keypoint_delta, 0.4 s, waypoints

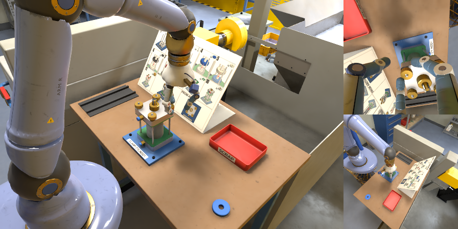R 28 473 619, 0 100 0, -100 0 7, 45, tips 0 -31 147, 26 15 147, -27 15 146. Base. Camera 646, 2 64 77, 100 -3 0

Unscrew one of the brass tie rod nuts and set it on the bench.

R485500499495499500504499499t500500500i500500500m501501500 B500500500
